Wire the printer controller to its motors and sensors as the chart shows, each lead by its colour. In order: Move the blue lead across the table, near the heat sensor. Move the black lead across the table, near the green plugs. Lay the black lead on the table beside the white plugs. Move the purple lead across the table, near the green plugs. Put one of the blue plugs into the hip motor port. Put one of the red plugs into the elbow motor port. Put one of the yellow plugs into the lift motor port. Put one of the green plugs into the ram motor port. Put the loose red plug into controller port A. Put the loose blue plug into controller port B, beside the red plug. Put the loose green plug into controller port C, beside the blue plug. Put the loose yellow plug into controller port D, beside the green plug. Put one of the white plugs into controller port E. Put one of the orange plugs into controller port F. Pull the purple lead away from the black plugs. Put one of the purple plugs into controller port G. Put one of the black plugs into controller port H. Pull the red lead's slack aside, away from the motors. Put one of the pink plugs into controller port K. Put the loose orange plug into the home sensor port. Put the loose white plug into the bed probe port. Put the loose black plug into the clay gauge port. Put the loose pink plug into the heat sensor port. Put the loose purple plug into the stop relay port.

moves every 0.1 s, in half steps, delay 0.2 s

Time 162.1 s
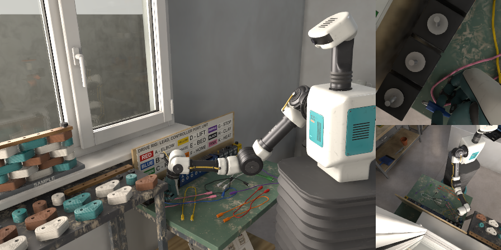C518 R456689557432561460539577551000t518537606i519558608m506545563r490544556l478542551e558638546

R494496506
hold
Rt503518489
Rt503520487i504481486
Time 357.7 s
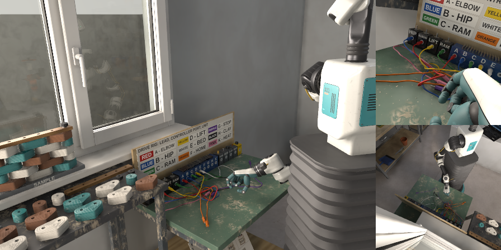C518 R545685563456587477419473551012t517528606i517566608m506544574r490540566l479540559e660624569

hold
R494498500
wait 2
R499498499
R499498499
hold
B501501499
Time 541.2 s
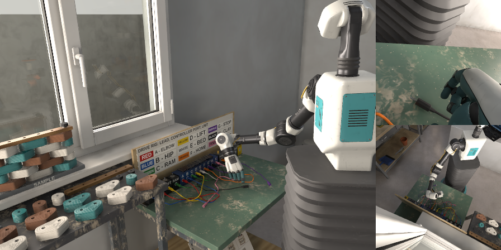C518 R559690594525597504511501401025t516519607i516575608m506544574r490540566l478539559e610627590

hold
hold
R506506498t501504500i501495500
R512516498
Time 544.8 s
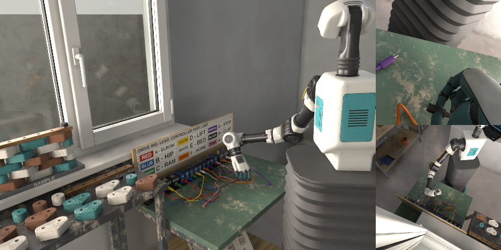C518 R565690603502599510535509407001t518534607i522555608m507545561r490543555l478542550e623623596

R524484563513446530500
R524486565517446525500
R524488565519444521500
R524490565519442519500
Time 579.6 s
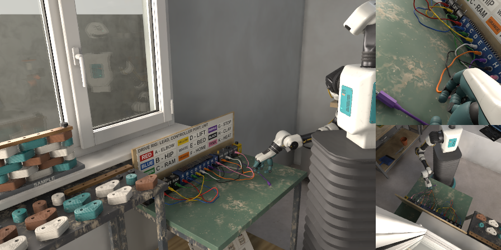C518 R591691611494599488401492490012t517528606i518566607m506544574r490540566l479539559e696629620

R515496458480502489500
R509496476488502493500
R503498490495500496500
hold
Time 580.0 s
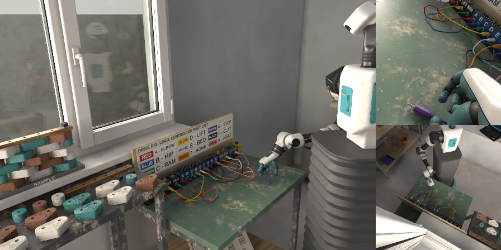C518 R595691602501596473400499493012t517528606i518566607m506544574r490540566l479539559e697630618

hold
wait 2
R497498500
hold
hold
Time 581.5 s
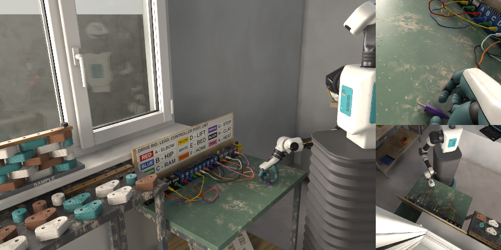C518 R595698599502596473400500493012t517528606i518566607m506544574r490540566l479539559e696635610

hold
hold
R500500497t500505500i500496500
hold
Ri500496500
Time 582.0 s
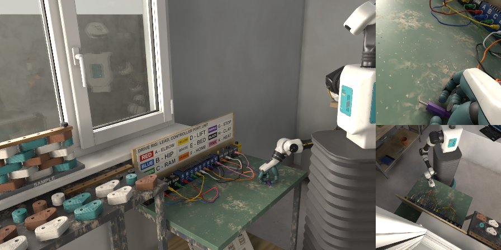C518 R595699599502596473400500493012t517528606i518566607m506544574r490540566l479539559e695635610

R498498499i500496500
Ri500496500
Rt500497500i501495500m500500501
Rt500496500i501495500
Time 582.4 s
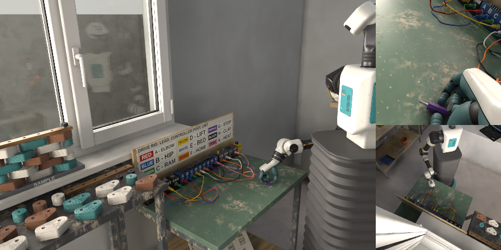C518 R595699599502596473400500493004t517533606i518561608m506544574r490540566l479539559e695635610

Ri501495500
Ri500495500
Ri500495500
Rt501507497i501495496m500500499r500500499
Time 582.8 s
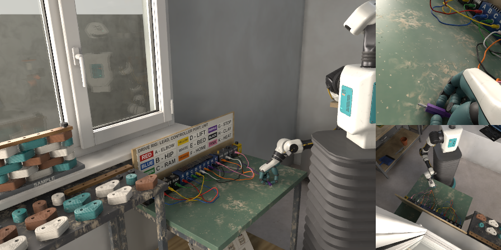C518 R595699599502596473400500493005t517530606i519556608m506544574r490540566l479539559e695635610

Rt502517492i503488490m500500497r500500497l500500498
Rt503524487i505481485l501500497
Ri504481485m500500497r500500497
R498498499t502522487i505479485m500500497r500500497l501501497
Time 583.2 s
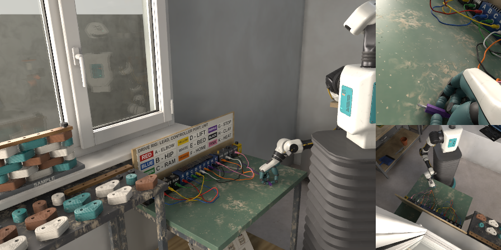C518 R595699599502596473400500493001t518533605i519555607m506544572r490540564l478539558e695635610

Ri505478484m500500497
Rm500500497r500500497l500500498
Rm500500497r500501497l500500498
hold
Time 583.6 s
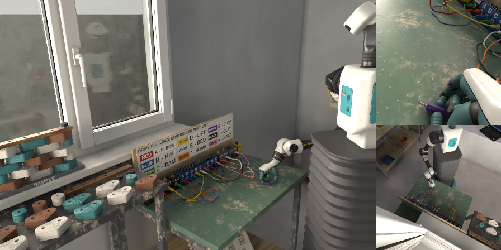C518 R595699599502596473400500493000t518534606i519555608m506544569r490540561l479540555e695635610

R499498502i505478483m500500497r500501497l500501498
R498496509
R498496516t502521486m500500497r500501498
R497494523m500501498l500501499
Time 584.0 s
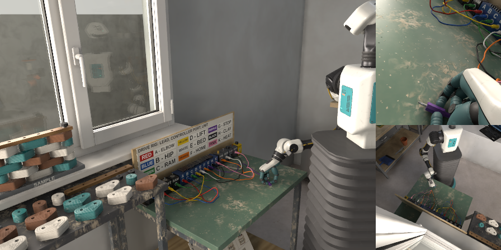C518 R595699599502596473400500493000t518534606i519555608m506544565r490541557l479540552e695635611

R498494529
R496492530
R497494520
R498496509
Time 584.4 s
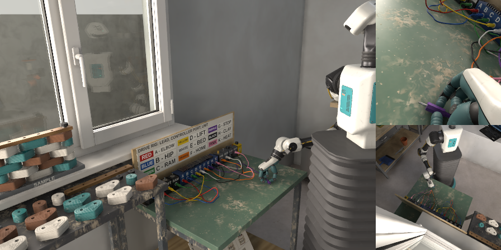C518 R594698604502596473400500493000t518535606i519555608m506545563r490542556l478541551e695632618

hold
hold
R500488500500502500500
R499478504498504499500
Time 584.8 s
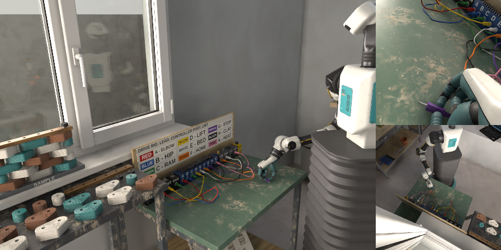C518 R594698606502596473400500493000t518535606i519555608m506545563r490542556l478541551e694631620

R500468513495510493500
R500468523492520488500
R499472540488532480500
R497480552484542475500
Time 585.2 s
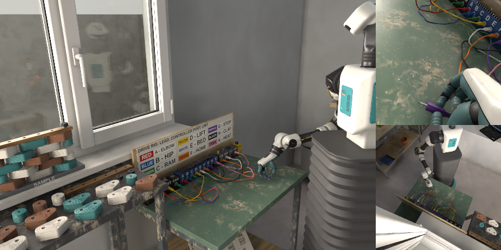C518 R594693609504595470400504500000t518535606i519555608m506545563r490542556l478541551e695627626

R497486559484550472500
R498490560485556470500
R500490561487558472500
R502490562488560473500
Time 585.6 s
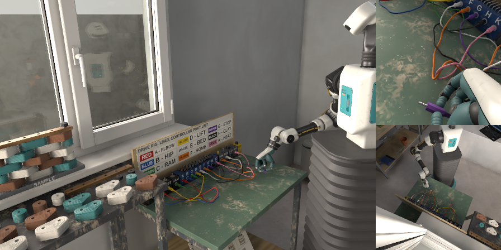C518 R594690620509590457408523530000t518535606i519555608m506545563r490542556l478541551e691619637

R503492564490562477500
R502492562492564478500
R504494562491566480500
R504492559492564481500
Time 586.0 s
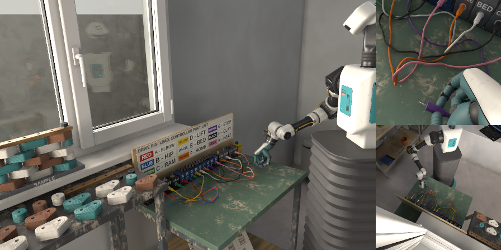C518 R595688632503585448433541562000t518535606i519555608m506545563r490542556l478541551e687610646

R506492561494564485500
R503490561497566488500
R503490564499568489500
R503488564499568489500
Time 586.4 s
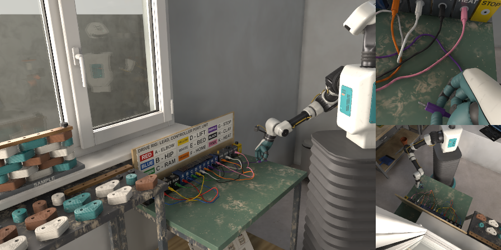C518 R595687645488583445471550582000t518535606i519555608m506545563r490542556l478541551e684602653

R503486564501568493500
R502484558502568494500
R504484557502568497500
R502484552502568501500
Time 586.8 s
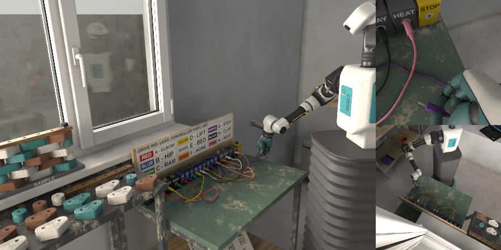C518 R595685658469584455514550585000t518535606i519555608m506545563r490542556l478541551e680595657

R503486548501564506500
R498488544499560507500
R491492544499550507500
R487498538499538504500
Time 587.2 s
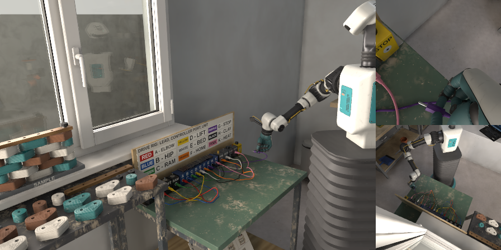C518 R595683669451583473548551572000t518535606i519555608m506545563r490542556l478541551e677590659

R487502526500522503500
R490504510
R493502499500502500500
R497498498
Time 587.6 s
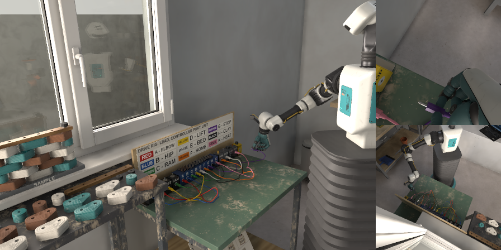C518 R592684675445582482558553562000t518535606i519555608m506545563r490542556l478541551e677598656

hold
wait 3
R501496498
hold
hold
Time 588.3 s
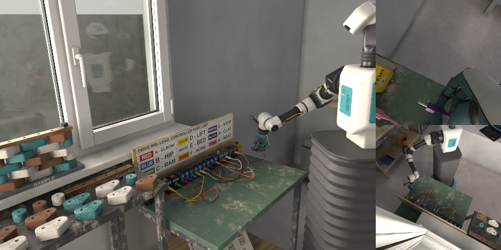C518 R592684675445582482559553561000t518535606i519555608m506545563r490542556l478541551e677600655

Rt500521486i505477482r499501500
hold
hold
hold
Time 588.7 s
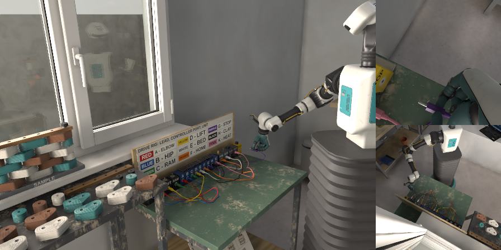C518 R592684675445582482559553561000t517535606i519555608m506545563r490542556l478541551e677599655

hold
R492496507498502499500
R481498518497504498500
R470502528495508496500
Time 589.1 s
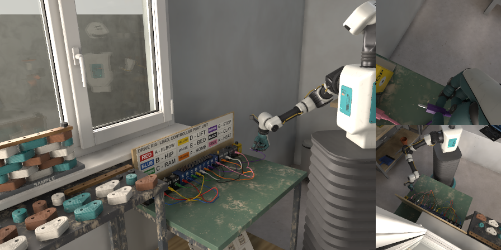C518 R592684675445582482559553561000t516535606i519555608m506545563r490543556l478542551e677600655

R465508531495508493500
R465514531495508493500
R468520528497508495500
R475520521
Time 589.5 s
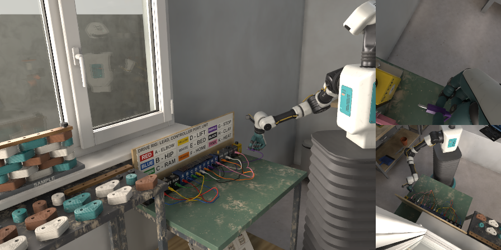C518 R586685681447583482563553557000t516535606i519555608m506545563r490543556l478542551e669612649

R479516517
R484510513500500500500t504519487i505478483
R488504508t503515491i504482487m500501499r500501499l500501499
R490498510t502511493i503485490m500501498r500501498
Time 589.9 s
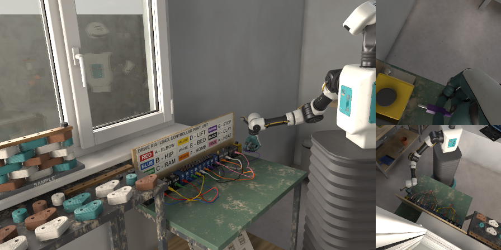C518 R581690685448584482566553554000t516535606i519555608m506545563r490543556l478542551e660619643

R490496510t501508495i503487492
Rm500499500
R497496500r500500501
Rt501511493i503485490
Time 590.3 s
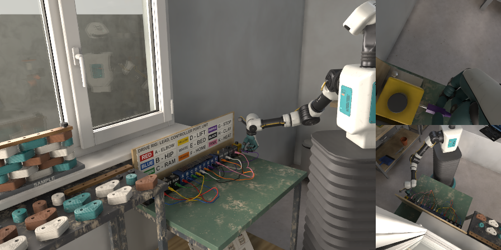C518 R579690688448583482566553554001t517534606i519555608m506546561r490544555l478543550e657620642

Rm500500501
Rt501513492i503484489
R496496502501502498500t501514492i503483488l501499501
R491496505500504497500t502516490i504482486
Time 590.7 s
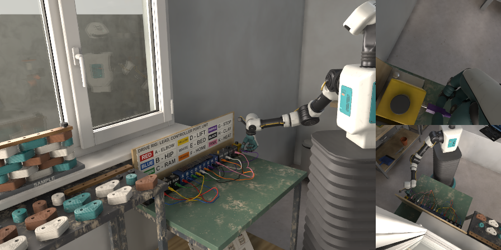C518 R579690688448583482566553554001t517534606i519555608m506545562r490543556l478543550e657620642

R485494509498508496500t503518489i504480485
R481492511497512495500t504520487i505478483
R481492511495514493500t504521486i506477482
R480492512495512496500
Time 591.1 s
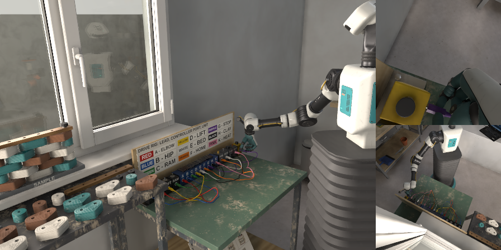C518 R577690689450585483570552549000t516534606i519555608m506545563r490543556l478542551e651621640

R482492514497508498500
hold
R491492505502498501500t506521486i505478483
R496494502505492504500
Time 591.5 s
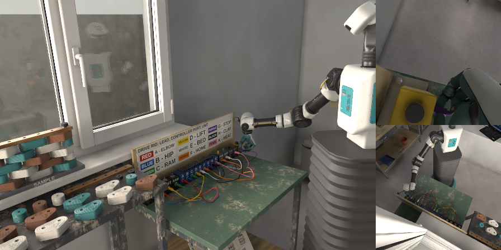C518 R576690690451585484574551543000t514535606i519555608m506545563r490543556l478542551e645621639

R501494498506488505500
R504496495508486506500
R504496495505488507500
hold
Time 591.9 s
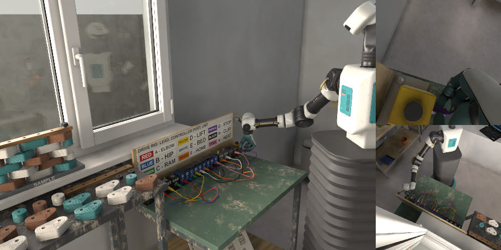C518 R576690690449585483570552550000t515535606i519555608m506545563r490543556l478542551e650621640

hold
hold
hold
Rt503517489i504482488
Rt501506497i501493497
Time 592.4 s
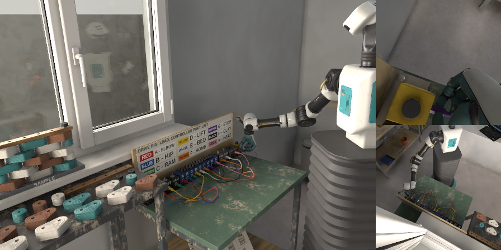C518 R576690690448584482567552552000t516535606i519555608m506545563r490543556l478542551e652621641

R502494497t500499500i500501500
Rt500496501i500503500
Rt500495500i500504499
Rt499484500i498518498m500499505r500498503l500500503
Ri497523498m500499506r500499503l500499503
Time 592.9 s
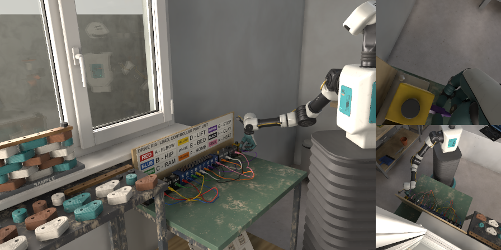C518 R577690690448584482567552552006t516531607i518559609m506545563r490543556l478542551e653621641

Rt499488501i498516499m500500506r500498506l501498506
Rt500496500i499505500m500500506r500499503
Rm500500505l500500503
Rm500499504r500500502l500500502
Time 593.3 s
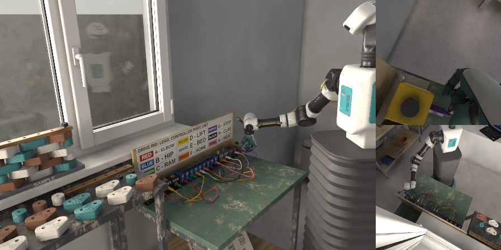C518 R577690690448584483567552552031t515516608i516579607m506544570r490541562l479540557e653621641

Rm500500502
R502494497r500500502
R508488499r500500502l501500501
R516478502501500498500
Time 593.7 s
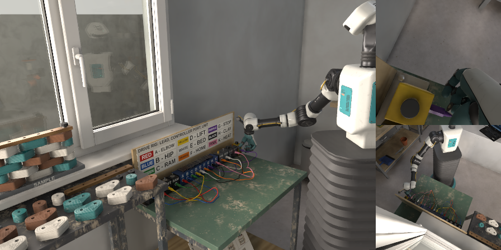C518 R577690689448584483567552552030t516516607i516578608m506544574r490541564l478540559e653621641

R526456503502496494500r500500502
R531434494503490490500r500499501
R526414470505476484500
R516406444508464481500
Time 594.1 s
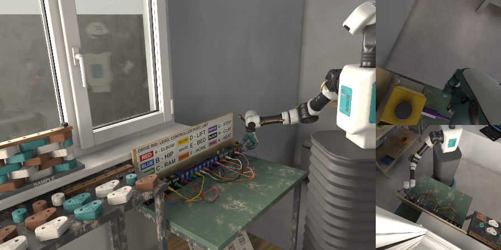C518 R581683690452586483568549555030t516516607i516578608m506544574r490541566l479540559e659615647

R506406428511456480500
R498414425509456482500
R496428431508462486500
R496444443506470489500
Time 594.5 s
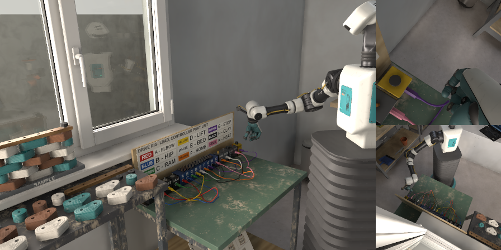C518 R584666678468592478556537574030t516516607i516578608m506544574r490540566l479540559e665603655

R500462462505478494500
R499474476502486497500
R500486487
hold
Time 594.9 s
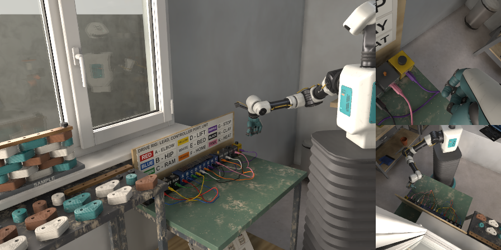C518 R584658669476594477545531584030t516516607i516578608m506544574r490540566l479540559e665598657

hold
hold
hold
hold
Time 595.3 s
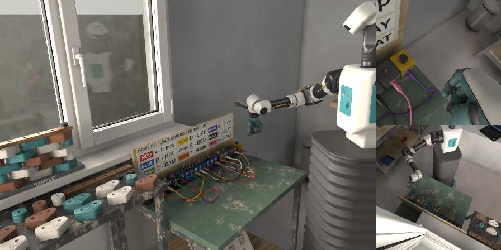C518 R583657669477594477544531584030t516516607i516578608m506544574r490540566l479540559e665597657

hold
hold
hold
hold
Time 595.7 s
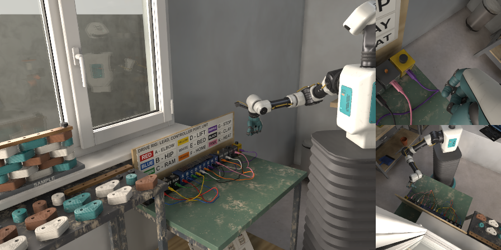C518 R583657669476594477544532584030t516516607i516578608m506544574r490540566l479540559e665597657

hold
hold
hold
hold
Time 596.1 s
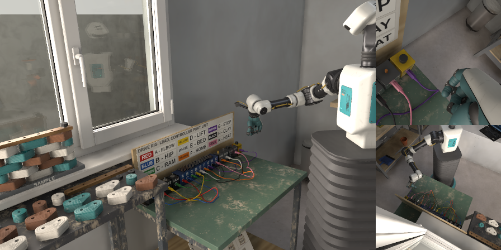C518 R583657669476594477544532584030t516516607i516578608m506544574r490540566l479540559e665597657

done
